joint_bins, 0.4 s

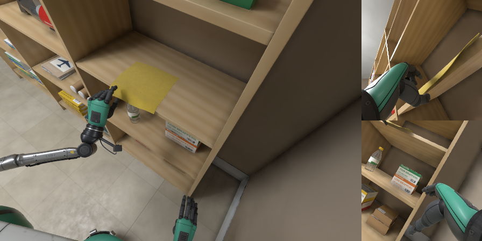R joints -10 20 -17 123 -59 -4 72, 478 -86 577, 64 33 -69, 69 16 71, 96, tips 15 -12 123, 21 106 124, 4 106 125, -13 107 122, -28 104 102. L joints 27 70 -22 127 -59 -64 105, 623 344 876, 93 32 -17, -17 -2 -99, 29, tips 15 -16 124, 15 -78 125, 6 -43 74, -10 -40 66, -21 -39 59. Torso joints 59. Camera 357 -83 1385, 51 26 -82, 55 -83 8

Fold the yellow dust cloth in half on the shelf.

128 128 128 128 128 128 128 255 128 128 128 128 128 128 128 128 128 128 128 128 128 128 128 139 116 123 118 125 137 124 78 128 128 128 128 128 128 128 128 128 128 128 128 128 128 128 128
